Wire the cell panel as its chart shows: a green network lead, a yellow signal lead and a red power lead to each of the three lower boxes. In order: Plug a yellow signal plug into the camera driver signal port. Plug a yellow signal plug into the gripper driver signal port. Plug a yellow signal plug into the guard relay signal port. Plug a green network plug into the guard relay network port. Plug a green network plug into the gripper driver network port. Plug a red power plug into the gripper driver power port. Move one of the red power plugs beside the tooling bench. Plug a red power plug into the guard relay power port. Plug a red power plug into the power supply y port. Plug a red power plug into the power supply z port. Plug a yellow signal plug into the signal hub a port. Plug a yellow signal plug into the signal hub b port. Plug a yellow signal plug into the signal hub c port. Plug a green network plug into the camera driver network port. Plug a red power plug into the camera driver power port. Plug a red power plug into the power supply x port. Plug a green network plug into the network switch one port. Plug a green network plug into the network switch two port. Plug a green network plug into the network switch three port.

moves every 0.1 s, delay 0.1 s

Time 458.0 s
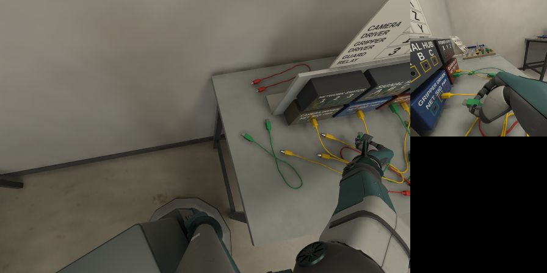C568 R635652304513565574598501481002t516535622i517559623m507545563e541566228 E649569

B471500485
B457501477
R499500501 B447501471
R500500499 B441502468
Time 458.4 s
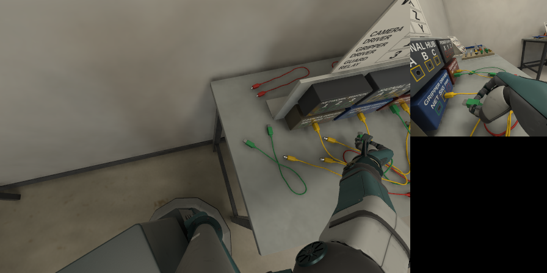C568 R635651304513565574598501481002t516535622i517559623m507545563e542566226 E649569

B437502467
R500499500500500500500 B437502468
R500500500 B442502471
B451501474
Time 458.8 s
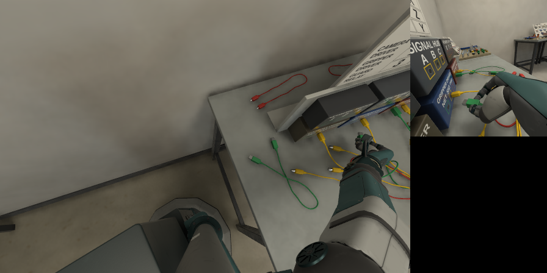C568 R635651303513565574598501481002t516535622i517559623m507545563e543566225 E649569

R501500498 B462501481
B476500488
R500499500 B490500493
B499500487
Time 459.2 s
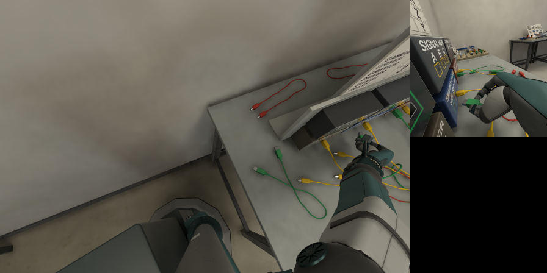C568 R635651303513566574598501481002t516535622i517559623m507545563e542566227 E649569

B501500470
R500500499 B500500452
R500500499 B500500445
B500500449
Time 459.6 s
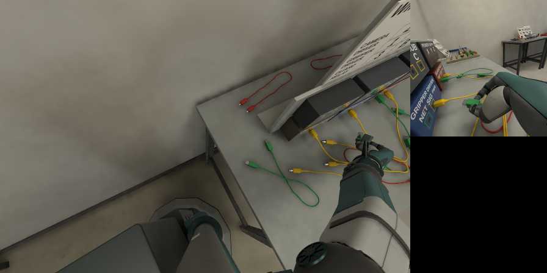C568 R635652303513565574598501481002t516535622i517559623m507545563e541566229 E649569

B500500463
hold
R499500502 B505500502
R499500501 B514500516
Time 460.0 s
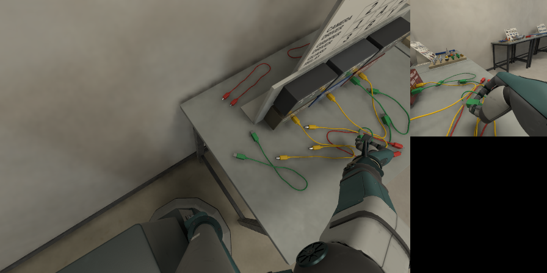C568 R635652303513565574598501481002t516535622i517559623m507545563e541566228 E649569

B525501527
R500499498 B534501537
R499499501 B543502546
B551503554
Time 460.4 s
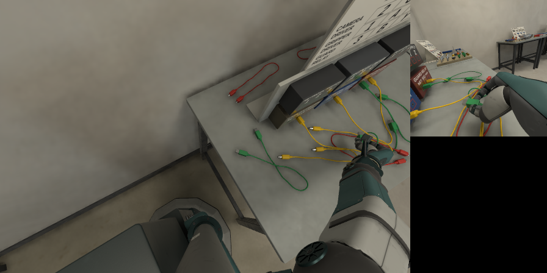C568 R634651304513565574598501482002t516535622i517559623m507545563e541566228 E649569

R500500500 B558503562
B564504566
R500500500 B568505571
B570505574
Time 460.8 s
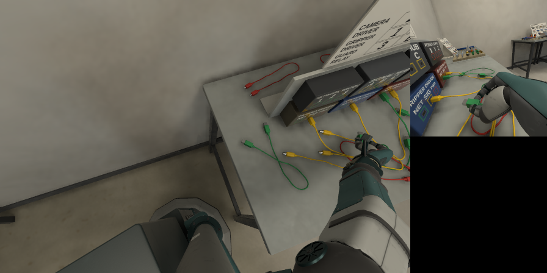C568 R634651304513565575598501482002t516535622i517559623m507545563e540566229 E649569

B571505574
B571505574
B569505572
B565504568
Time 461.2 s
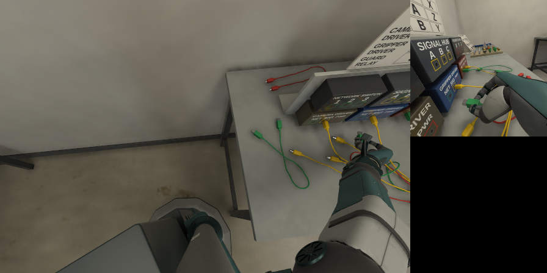C568 R634651304513565575598501482002t516535622i517559623m507545563e540566229 E649569

B560504563
B554503557
B547503548
B538502539
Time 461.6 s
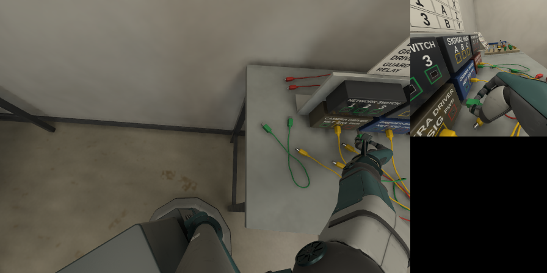C568 R634652304513565575598501482002t516535622i517559623m507545563e540566229 E649569

R500500500 B529501529
B518501517
R500500500 B508501509
R500499500
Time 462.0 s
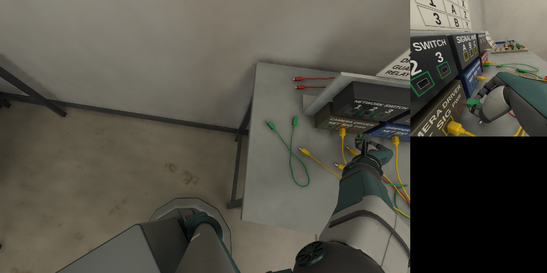C568 R634652304513565575598501482002t516535622i517559623m507545563e541566228 E649569

hold
hold
R500500499
hold
